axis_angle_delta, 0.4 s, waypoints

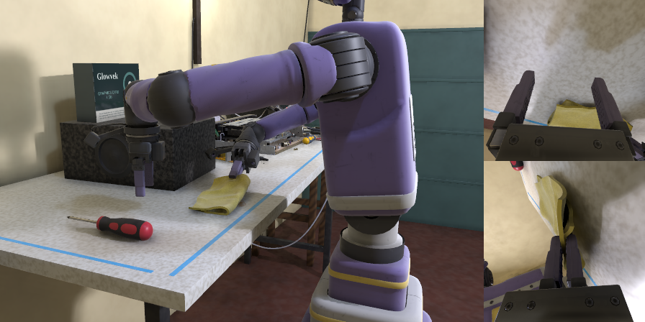R 338 -91 36, -7 89 -44, 4 -44 -90, 5. L 440 126 59, 0 0 -100, 38 -93 0, 65. Camera -62 814 298, 38 -90 -22, -92 -39 0

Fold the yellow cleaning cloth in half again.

right position: 0.1 -0.6 -0.7; rotation: 0.92 0.39 0.02 0.5
left position: 0.0 0.0 0.0
